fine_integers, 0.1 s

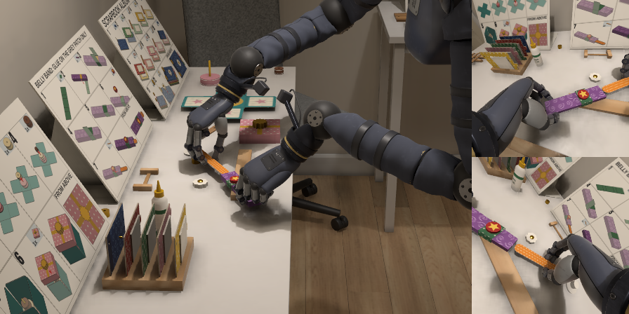R 535 -102 32, 2 3 -100, 86 52 3, 16, tips 15 31 124, 23 61 125, 6 62 126, -10 43 56, -22 42 51. L 427 83 28, 19 -38 -90, -84 -53 5, 16, tips 15 -26 124, 16 -69 125, 6 -45 63, -10 -43 56, -22 -42 51. Camera 341 1471 740, 8 -91 -41, -100 -7 -3
53541,-10157,3171,-15454,-27333,-567,1555,1504,3095,12418,2329,6144,12509,608,6156,12560,-1023,4289,5562,-2192,4186,5083,42658,8339,2835,24980,-13572,5235,1569,1515,-2645,12409,1593,-6900,12549,639,-4529,6276,-974,-4254,5615,-2200,-4177,5133

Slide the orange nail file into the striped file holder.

53519,-10120,3246,-15436,-27299,-549,96,1461,3905,12218,2286,5823,12416,642,5678,12334,-1056,4237,5597,-2154,4183,5090,42677,8315,2831,24978,-13571,5237,101,1640,-3495,12231,1684,-6042,12359,640,-4453,6242,-981,-4271,5590,-2141,-4092,5200
